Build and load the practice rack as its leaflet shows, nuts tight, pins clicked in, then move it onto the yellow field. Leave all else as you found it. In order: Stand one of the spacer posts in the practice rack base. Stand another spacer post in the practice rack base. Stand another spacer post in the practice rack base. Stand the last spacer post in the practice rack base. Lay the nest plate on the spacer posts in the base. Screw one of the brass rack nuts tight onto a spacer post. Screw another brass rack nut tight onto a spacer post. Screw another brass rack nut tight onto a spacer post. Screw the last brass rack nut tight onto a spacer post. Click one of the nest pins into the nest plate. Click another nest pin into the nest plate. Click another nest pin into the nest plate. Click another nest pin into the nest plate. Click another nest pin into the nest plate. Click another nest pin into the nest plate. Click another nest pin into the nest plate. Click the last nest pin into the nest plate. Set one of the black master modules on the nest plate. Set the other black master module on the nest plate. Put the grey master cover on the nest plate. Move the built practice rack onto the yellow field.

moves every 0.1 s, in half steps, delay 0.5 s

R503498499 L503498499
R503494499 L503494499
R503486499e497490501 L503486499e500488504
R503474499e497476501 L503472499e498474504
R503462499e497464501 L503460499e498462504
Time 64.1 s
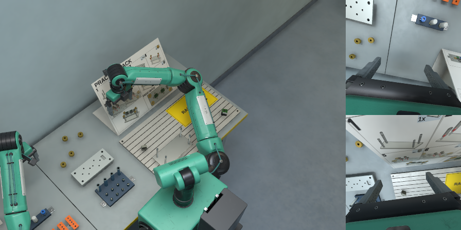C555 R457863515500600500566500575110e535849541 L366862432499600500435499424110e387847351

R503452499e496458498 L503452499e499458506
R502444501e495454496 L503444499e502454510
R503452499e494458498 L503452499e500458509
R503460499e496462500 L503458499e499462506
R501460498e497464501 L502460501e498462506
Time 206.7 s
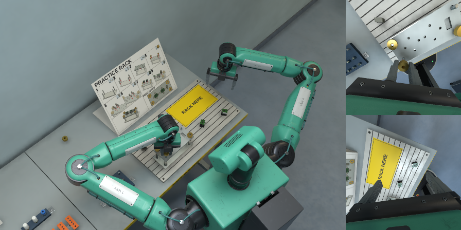C555 R572858543500600500597501475110e662820529 L509876460500600500600500509025e430821410

hold
hold
L500502497500544500500
L500502497500588500500
L500502497500604500500
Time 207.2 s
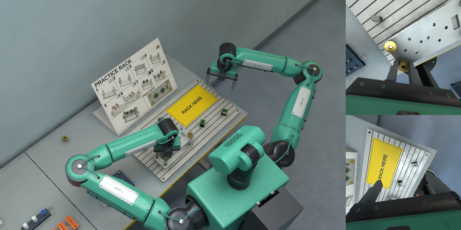C555 R572858543500600500597501475110e662820529 L509882460500600500600500509025e429823411

L501502499500606500500e499516504
L501502499500606500500
L501502499501606499500
L501502499501606499500
L501502499500606500500e497518503
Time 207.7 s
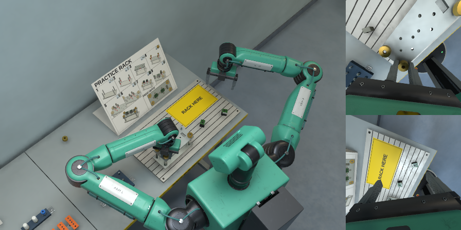C555 R572858543500600500597501475110e662820529 L509882460500600500595500468025e429825411

L501502499500606500500
L501502499500606500500
L501502499501606499500
L501502499501606499500e497518500
L500502497500606500500
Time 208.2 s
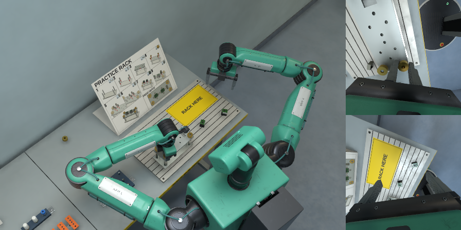C555 R572858543500600500597501475110e662820529 L509882460500600500525500403025e429830412

L500502497500606500500
L500502497500606500500
L500502497500606500500e499518501
L500502497500606500500
L500502497500606500500e503512503
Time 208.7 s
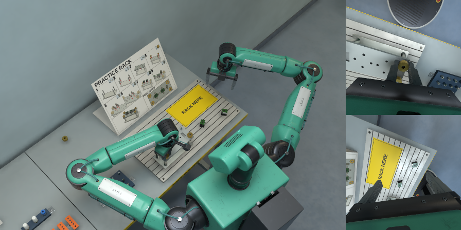C555 R572858543500600500597501475110e662820529 L509882460500600500433500426025e429834413

L500502497499606499500
L500502497499600499500
L500502497501562499500
L500502497501522499500
hold
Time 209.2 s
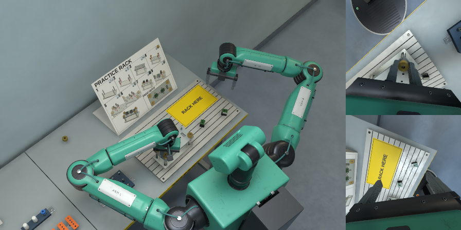C555 R572858543500600500597501475110e662820529 L509882460500600500401500515025e429839414

L500502497500502500500
hold
L500498497500500500500
hold
hold
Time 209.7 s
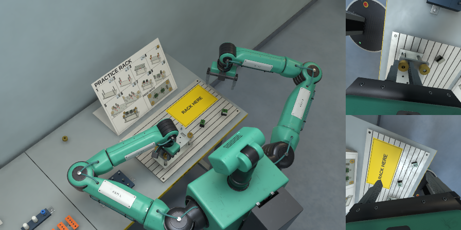C555 R572858543499600500597501475110e662821529 L509882460500600500425500566025e429841414

hold
L500500497500492500514
L500502497500478500510
L500502497500444500500
L500500497500410500500
L500500497500396500500e497486494
L500500497500392500500
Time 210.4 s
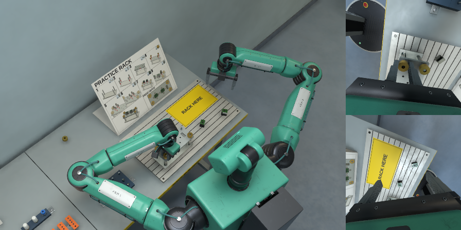C555 R572858543500600500597501475110e662821529 L509882460500600500425500566025e429841414

L500498497500392500500
L500498497500392500500e500482494
L500498497500392500500
L501498499500392500500
L501498499500392500500
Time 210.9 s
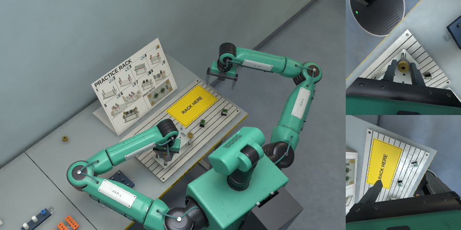C555 R572858543500600500597501475110e662821529 L509883460500600500400500502035e429840414

L500498497500392500500e497484494
L500498497500392500500
L500500497500392500500
L500500497500392500500e500484494
L500498497500392500500
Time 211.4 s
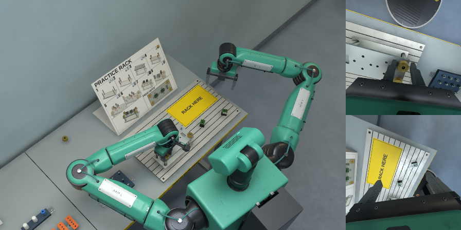C555 R572858543499600500597501475110e662822529 L509883460500600500446500416035e429835413

L500498497500392500500
L500498497501392501500e500480494
L500498497501390501500
L500498497500390500500
L500498497500392500500e506476497
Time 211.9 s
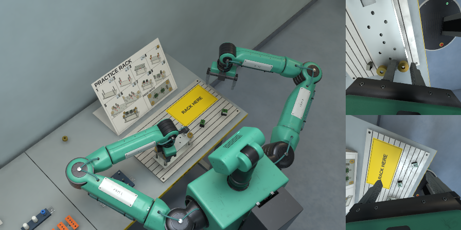C555 R572858543500600500597500475110e662821529 L509883460500600500544500410035e429830412

L500500497500392500500
L501498499500394500500
L499498499500392500500
L499498499500392500500e506478497
L500498497500392500500
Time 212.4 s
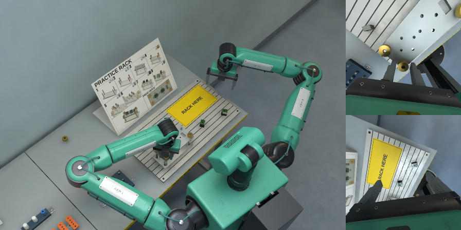C555 R572858543500600500597501475110e662821529 L509882460500600500600500492035e429825411

L500498497500392500500
L501500496500400500500e508474497
L500498497500436500500
L500498497500476500466
L500498497500502500500
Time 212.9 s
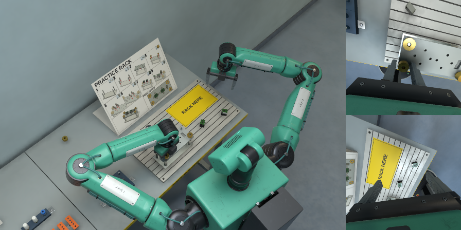C555 R572858543500600500597501475110e662821529 L509882460500600500559500581035e431819410

L500500497500520500500
L500500497500556500500
L500500497500592500500
L500500497500608500500
L500500497500610500500
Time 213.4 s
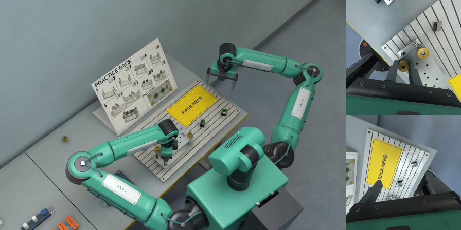C555 R572858543500600500597501475110e662821529 L509882460500600500503500600026e432814409

L500500497500608500500e494522503
L500500497500608500500
L500500497500610500500
L500500497500608500500
L500500497500608500500e497518503
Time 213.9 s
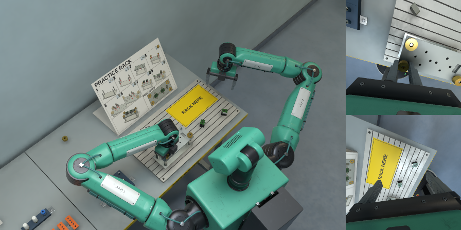C555 R572858543500600500597501475110e662821529 L509882460500600500568500573025e431818410

L500500497501608499500
L501500499500610500500
L501500499500610500500
L501500499500610497500e496522502
L501500499500610497500
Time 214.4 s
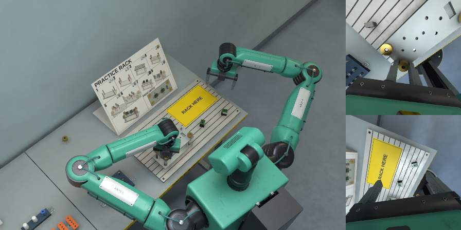C555 R572858543500600500597501475110e662821529 L509882460499600500598501480025e430825411

L501500496500608500500
L501500496500608500500
L501500496499610499500e500516503
L501500496499610499500
L501500496500610500500
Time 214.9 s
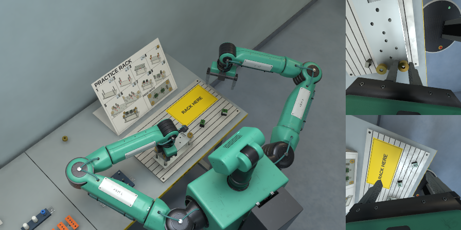C555 R572858543500600500597501475110e662821529 L509882460500600500533500405025e429830412

L501500496500608500500
L501500496499608499500e502516504
L501500496499610499500
L501500496501610499500
L501500496501610499500e497520500
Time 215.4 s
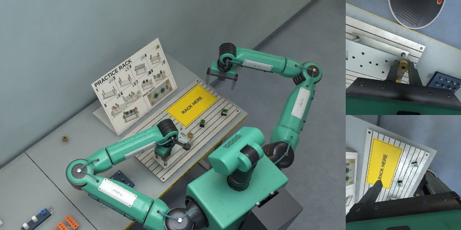C555 R572858543499600500597501475110e662821529 L509883460500600500436500423025e429834413

L501500496500610500500
L501500496500602500500
L501500496499562499500
L498500496499522499500
hold
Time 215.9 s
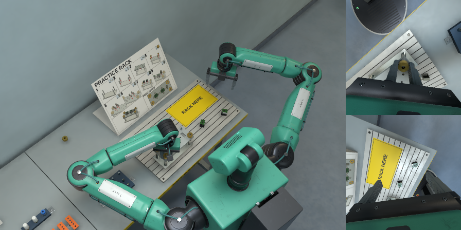C555 R572858543499600500597501475110e662822529 L509883460500600500401500516025e429839414

L498500496500500500500
hold
L500500497500498500515
L500500497500492500509
L500500497500478500500
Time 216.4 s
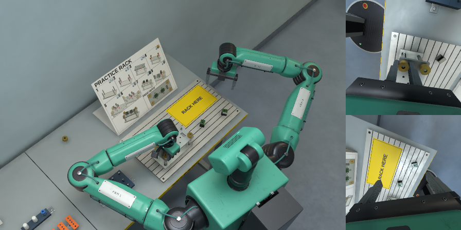C555 R572858543499600500597501475110e662821529 L509883460500600500427500568025e429843414

L500498497500444500500e500486497
L500498497500410500500
L500498497500394500500
L500500497500392500500
L500498497500392500500e500480494
L500498497500392500500
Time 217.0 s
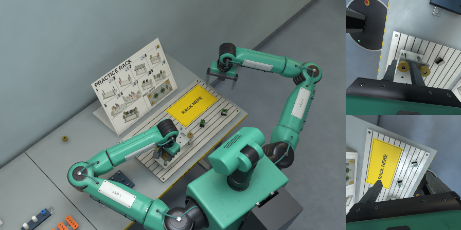C555 R572858543500600500597500475110e662821529 L509883460500600500419500558034e429843414

L500498497500392500500
L500498497500392500500
L500498497500392500500
L500498497500392500500e498484496
L500498497500392500500
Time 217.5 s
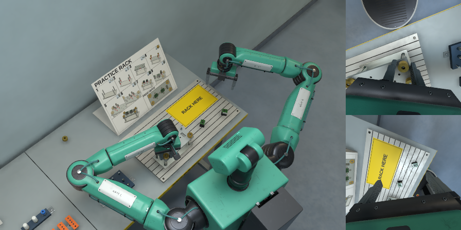C555 R572859543500600500597500475110e662821529 L509883460500600500407500464034e429838413

L500500497500392500500
L500500497500392500500e501482496
L500498497500392500500
L500498497500392500500
L501498499500392500500e503480497
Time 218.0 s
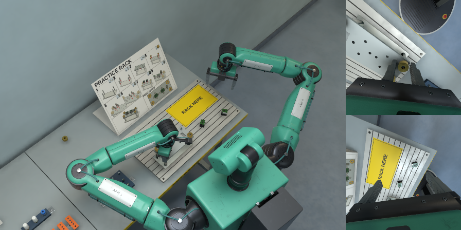C555 R572858543500600500597500475110e662821529 L509883460500600500482500402034e429834413

L499498499501392501500
L500498497500390500500
L500498497500392500500
L500498497499392501500e504478498
L500498497500392500500
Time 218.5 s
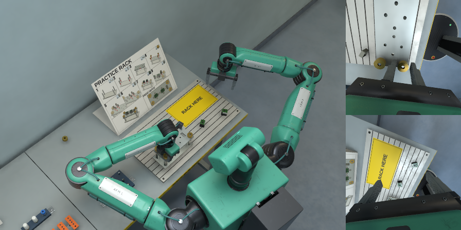C555 R572858543500600500597501475110e662821529 L509883460500600500575500434034e429829412

L501498499500392500500
L500498497500392500500e506476497
L500498497500392500500
L500500497500392500500
L500500497499400501500
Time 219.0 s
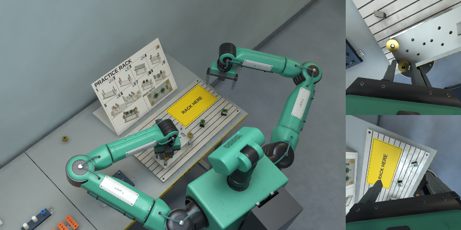C555 R572858543500600500597500475110e662821529 L509883460500600500595500530034e430823411

L500498497499436501500
L501498499500476500466
L500498497501502499500
L500498497500520500500
L500500497500556500500e499506501
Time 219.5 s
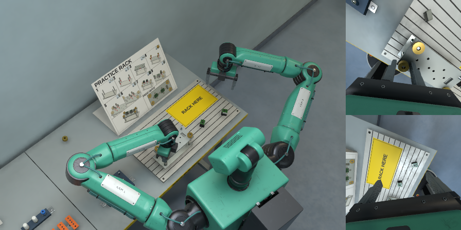C555 R572858543500600500597501475110e662821529 L509883460500600500525500597034e431817409

L500500497500592500500
L500500497500606500500
L500500497501608499500
L500500497501610499500
L499500499501610499500e496522502
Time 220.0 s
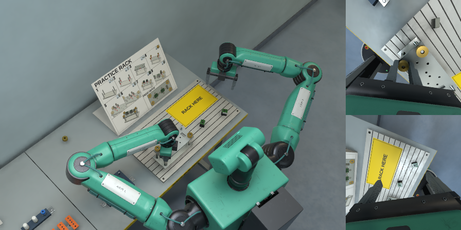C555 R572858543500600500597501475110e662821529 L509883460500600500517500599025e431816410

L500500497501608499500
L501500499501608499500
L501500499501610499500
L501500499501610499500
L501500499500610500500e499518504
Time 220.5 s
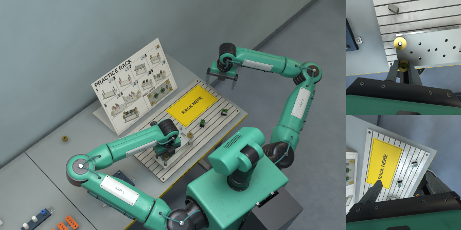C555 R572858543500600500597501475110e662821529 L509883460500600500592500538025e430822411

L501500499500608500500
L501500499500608497500
L501500499500610497500
L503500497500610500500e499516504
L503500497500608500500
